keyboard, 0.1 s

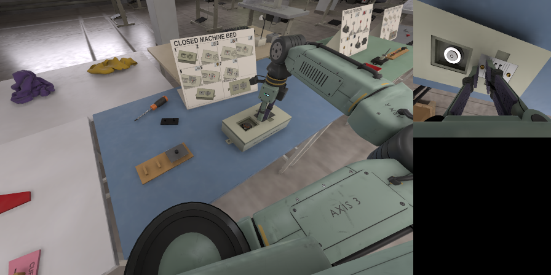R 225 413 455, 0 100 0, 64 0 77, 14. Base. Head -13 51. Camera 492, 0 77 63, 100 0 0

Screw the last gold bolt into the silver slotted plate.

> w1 q12
